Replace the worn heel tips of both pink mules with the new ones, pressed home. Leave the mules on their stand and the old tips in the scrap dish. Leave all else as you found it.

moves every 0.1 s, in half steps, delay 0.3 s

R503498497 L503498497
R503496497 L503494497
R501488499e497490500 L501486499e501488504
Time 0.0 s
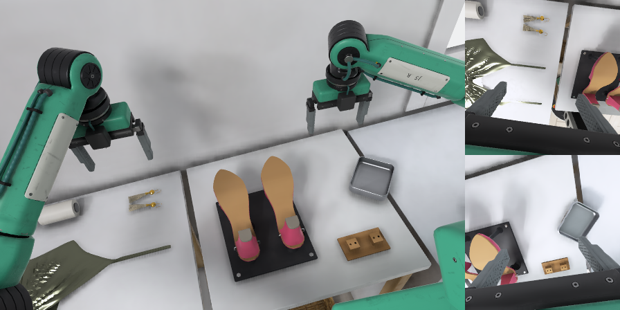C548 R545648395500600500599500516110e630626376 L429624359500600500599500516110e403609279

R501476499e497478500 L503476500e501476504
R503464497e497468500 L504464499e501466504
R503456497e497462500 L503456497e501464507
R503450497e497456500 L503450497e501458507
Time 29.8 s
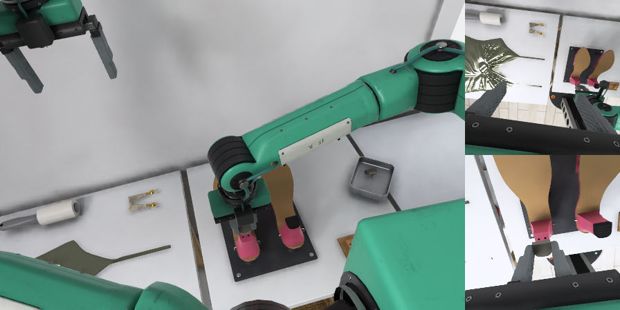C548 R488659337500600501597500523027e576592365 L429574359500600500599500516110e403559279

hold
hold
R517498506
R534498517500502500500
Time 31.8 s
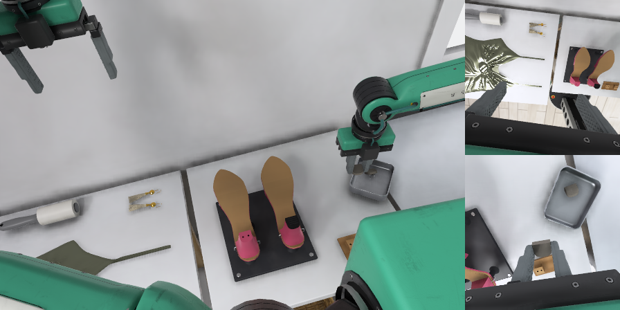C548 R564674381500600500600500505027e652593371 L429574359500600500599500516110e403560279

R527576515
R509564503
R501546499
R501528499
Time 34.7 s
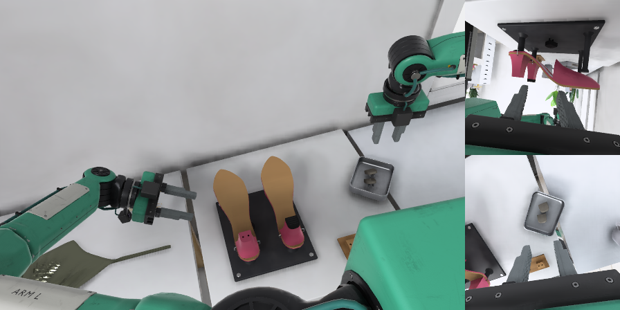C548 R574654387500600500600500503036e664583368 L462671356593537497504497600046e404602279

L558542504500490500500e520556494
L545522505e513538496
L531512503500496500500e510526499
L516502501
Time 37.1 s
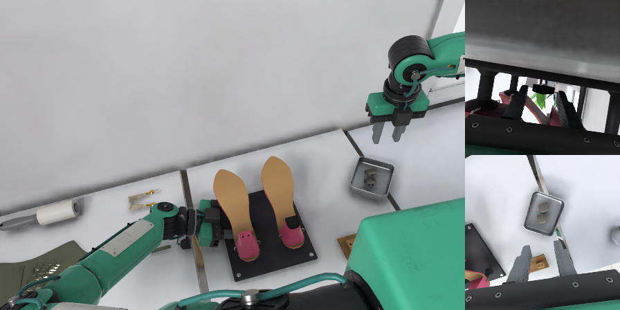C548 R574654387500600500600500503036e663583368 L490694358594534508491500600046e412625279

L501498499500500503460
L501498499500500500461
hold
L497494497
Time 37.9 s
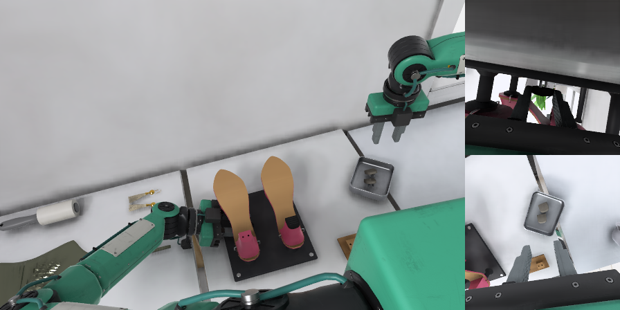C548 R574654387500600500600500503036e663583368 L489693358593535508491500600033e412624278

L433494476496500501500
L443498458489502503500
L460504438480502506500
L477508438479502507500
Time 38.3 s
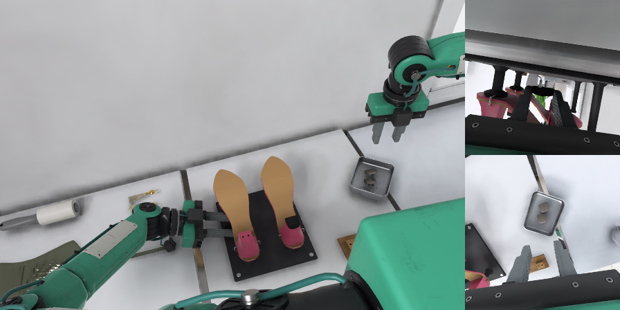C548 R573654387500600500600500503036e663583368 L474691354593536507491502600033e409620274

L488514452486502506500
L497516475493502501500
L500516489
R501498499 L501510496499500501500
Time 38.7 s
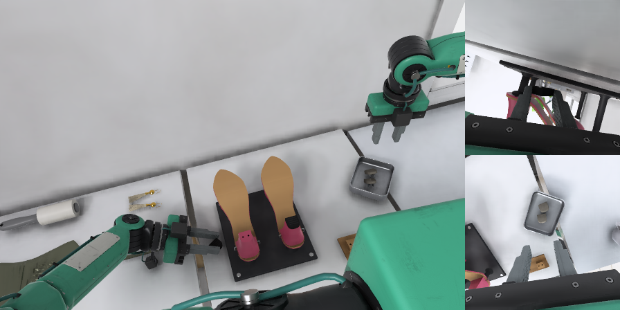C548 R574654386500600500600500503036e663583368 L469694343592540502492514599033e406616269

hold
L501498499
hold
hold
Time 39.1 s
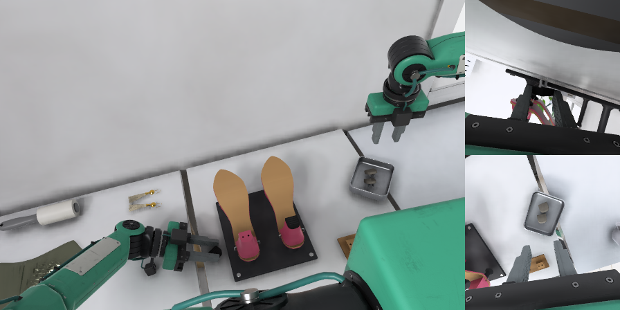C548 R573654387500600500600500503036e663583368 L468696342592540501492515598033e406617269

L503498500500500500520
hold
hold
hold
L494494497
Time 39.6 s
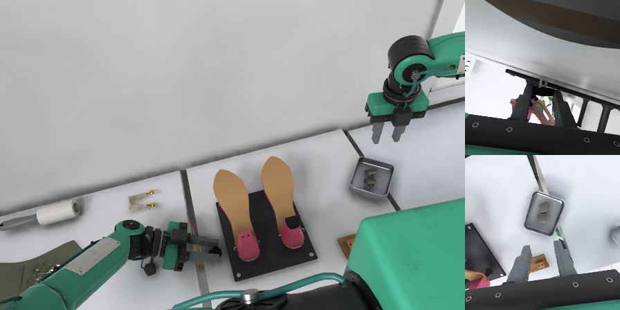C548 R573654387500600500600500503036e663583368 L469696342592540501492516598053e406617269

L482488499501502501500e496488504
L469478500504510504491
L460472500507522510500
L465474504513536515500
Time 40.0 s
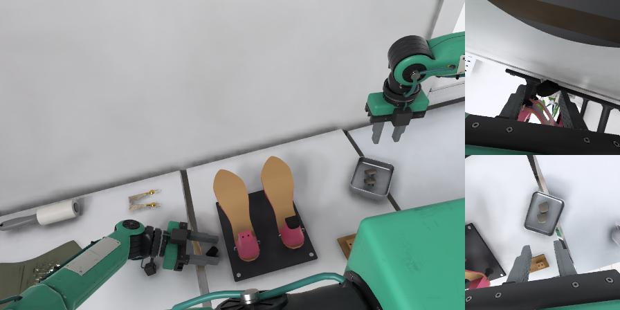C548 R573654386500600500600500503036e663583368 L467695342591540501493515599053e406615269

L480482509517550523500
L494490511520560525500
L501494513520562525500
L503494511520558525500
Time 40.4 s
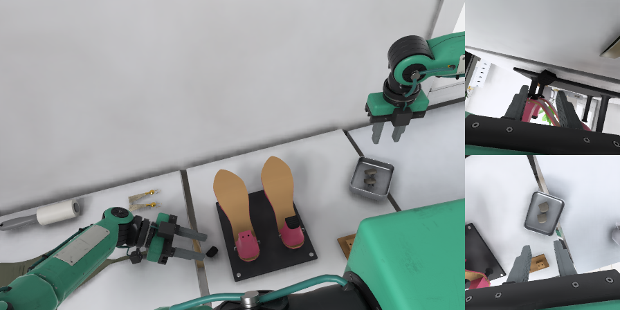C548 R573654386500600500600500503036e663583368 L459690343584551482517507598044e406613274

L501494510517550523500e513492552
L501496507513538518500
L503498506509524511500
L501498501504514507500
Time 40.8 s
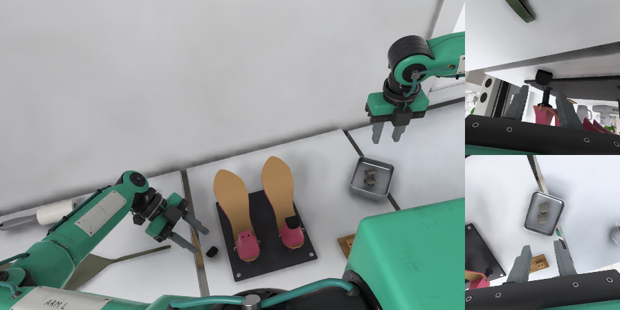C548 R573654387500600500600500503036e663583368 L459690346564567462552500586044e408612285

hold
L501498499
hold
hold
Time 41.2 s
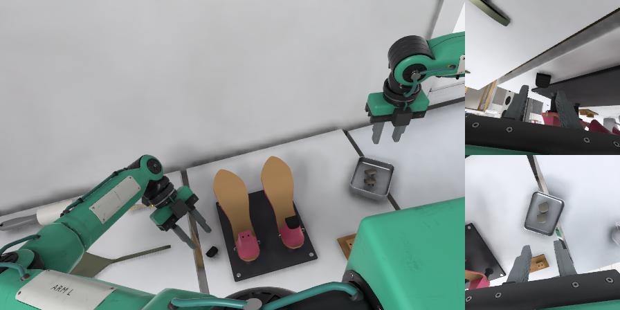C548 R573654387500600500600500503036e663583368 L459689347551573456565500576044e409611289

L511510491
L518524484
L525530480501502499500
L524528481
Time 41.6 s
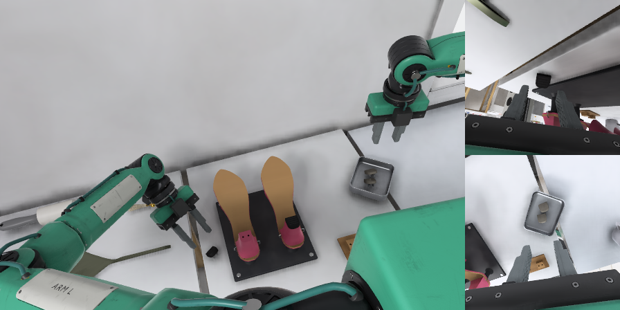C548 R573654387500600500600500503036e663583368 L460691346551573455565500576044e409612288

L518524484
L511514489
L507506493
hold
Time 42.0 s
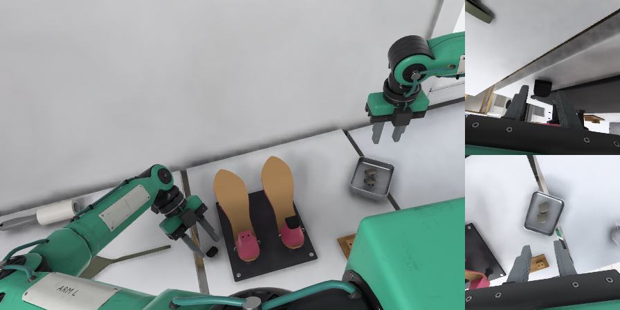C548 R573654387500600500600500503036e663583368 L464697343552573456566500575044e410615288

hold
L501498499500500500460
L501498499500500500460
L501498499500500500460
hold
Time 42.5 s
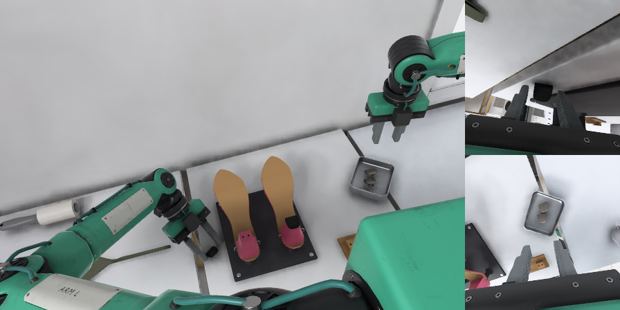C548 R573654387500600500600500503036e663583368 L465698342552573456566500575044e410615288

L501496499
L500486500
L499474501
L496460501
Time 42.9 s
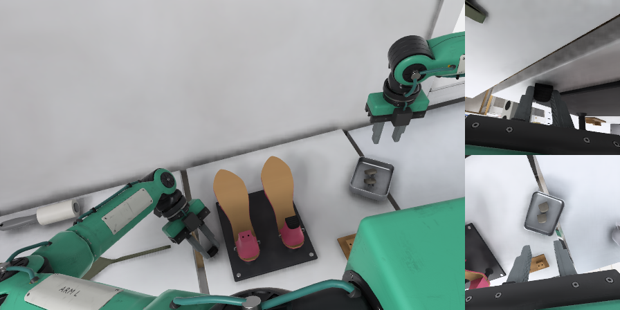C548 R573654387500600500600500503036e663583368 L465698342552573455566500575027e410615288

L496452501
L499458501
L501472499
hold
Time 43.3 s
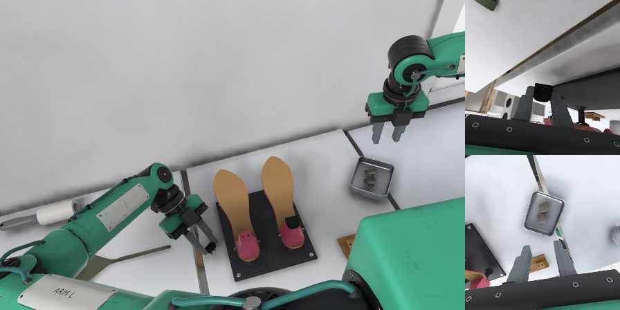C548 R573654386500600500600500503036e663583368 L464689343552573456566499575027e409612286

hold
L501498499
hold
L501494499
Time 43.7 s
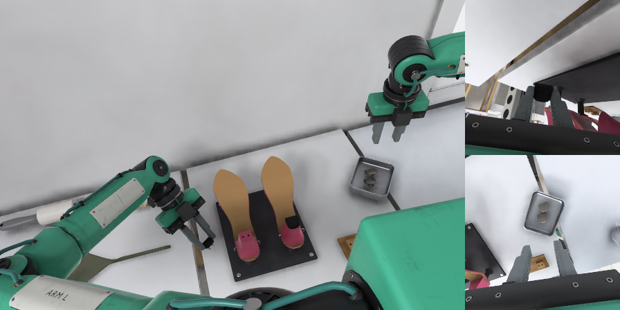C548 R573654387500600500600500503036e663583368 L463687343552573455566500575027e408611286

L504484499503502503500
L508466500509506506500
L518440498526518511500
L528420494540530520500
L541416490548538525500e483452486
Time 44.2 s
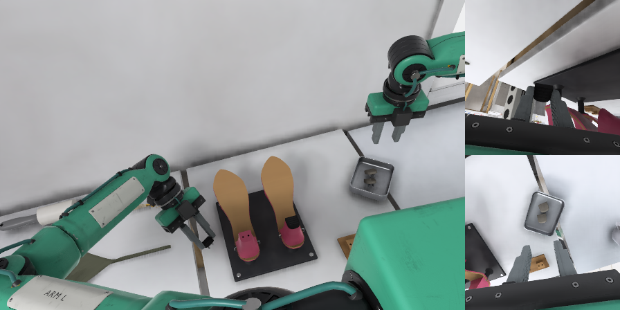C548 R573654387500600500600500503036e663583368 L464684343549575456567499574027e407609285

L551422488550540527500
L564436487545540528500
L571452485538540529500
L566466487533534527500
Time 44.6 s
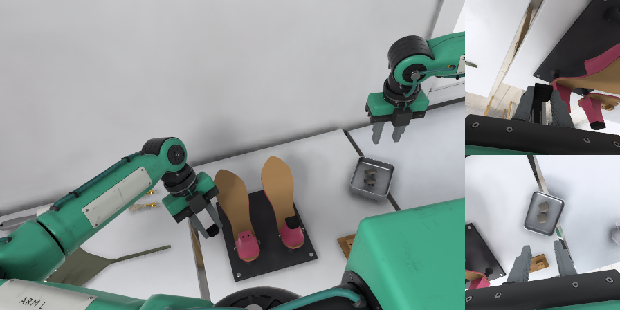C548 R574654386500600500600500503036e663583368 L474665342522595479587491548027e404600281

L555480490526526520500
L537496491514516511500
L518508493506508506500
L508508494
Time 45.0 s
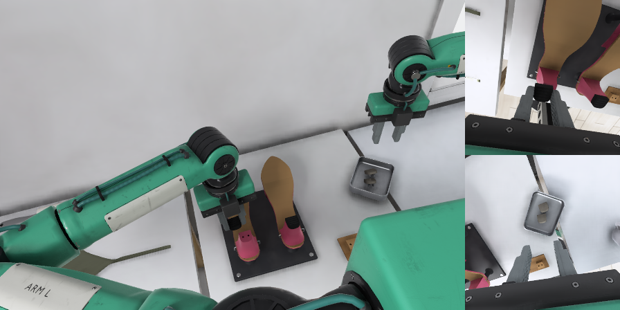C548 R574654387500600500600500503036e663583368 L487659339502600499597499525027e406601290

hold
hold
L501508493501500501500
L503518489
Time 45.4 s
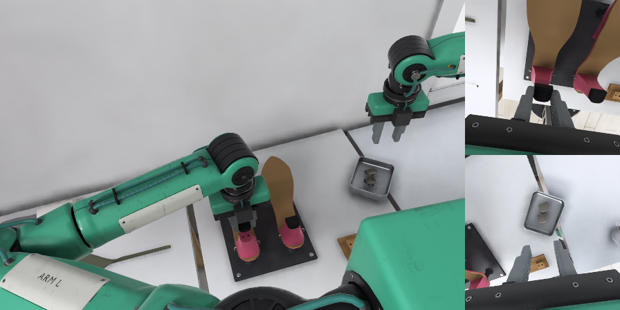C548 R573654387500600500600500503036e663583368 L488661339500600500597500523027e408602292

L501520490
L501518493
L501516496
L503514497
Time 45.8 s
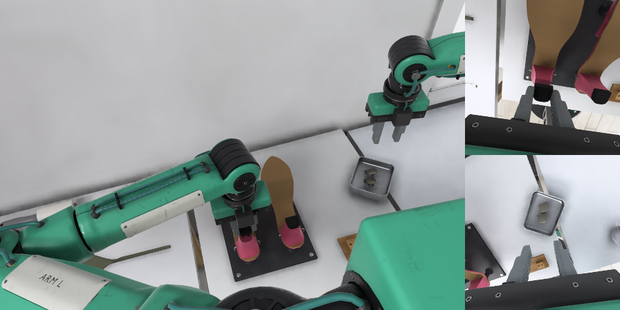C548 R574654386500600500600500503036e663583368 L488665337500600500597500523027e408603291

L501512499
L501512499
hold
hold
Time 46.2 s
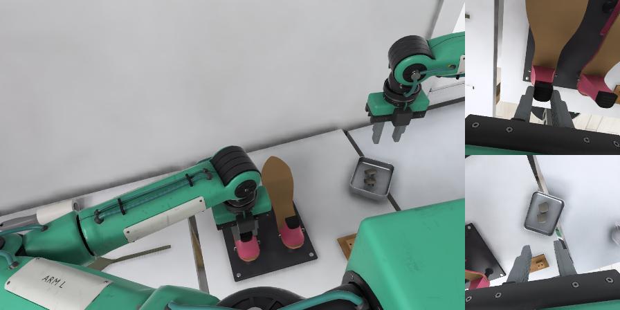C548 R574654386500600500600500503036e663583368 L488667337500600501597500523027e408605291

hold
hold
L501512499
L501518499
L501522499
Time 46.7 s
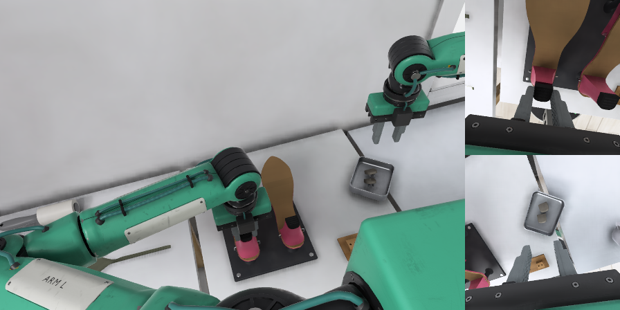C548 R574654386500600500600500503036e663583368 L488668337499600500597500523027e408605291

L501524499
L501520499
hold
hold
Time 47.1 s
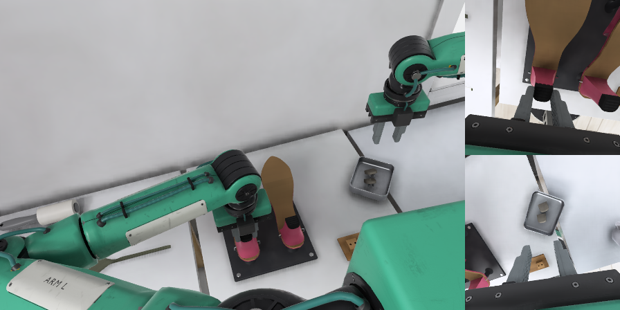C548 R574654386500600500600500503036e663583368 L488669337499600501597500523027e408606291

L503506497
L501496496
L501494496
hold
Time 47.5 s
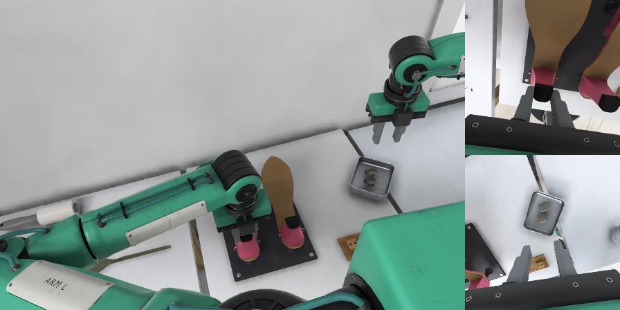C548 R574654386500600500600500503036e663584368 L488669337499600501597500523027e408606291

hold
hold
L503494497499500499533
hold
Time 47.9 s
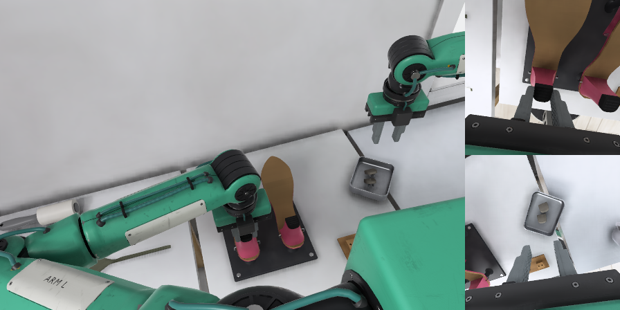C548 R574654387500600500600500503036e663583368 L488669337500600501597500523027e408606291

hold
hold
L500496500
L500484500
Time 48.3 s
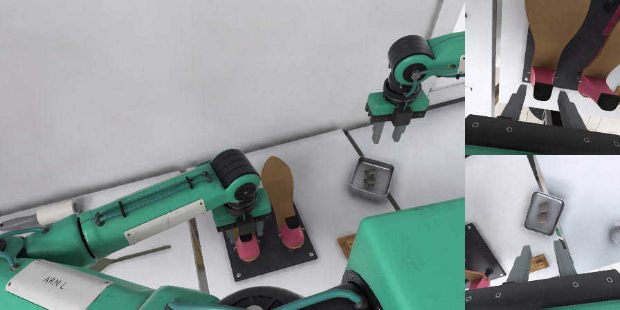C548 R574654386500600500600500503036e663583368 L488668337500600500597500523060e408605290

L501468499501500501520e499482507
L501442496
L500422494
L500418497
